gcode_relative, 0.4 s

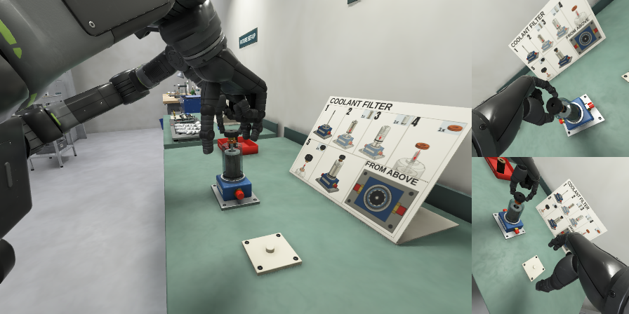R 540 -153 1089, 0 0 -100, 86 50 0, 83, tips 15 -3 125, 24 96 126, 6 96 125, -10 40 66, -21 39 60. L 606 91 1053, 0 0 -100, -100 0 0, 14, tips 1 -26 125, 31 -67 126, 6 -44 70, -10 -42 62, -22 -41 56. Camera 440 -516 1183, 27 91 -32, 96 -29 -3

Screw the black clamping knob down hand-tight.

T1 G91 G1 X0.0 Y0.0 Z0.0 A0.0 B0.0 C0.0 S83.9
T2 G91 G1 X0.0 Y0.0 Z0.0 A0.0 B0.0 C0.0 S15.4
T2 M100 (thumb) -9.6 17.1 1.6
T2 M100 (index) 8.7 -16.2 3.4
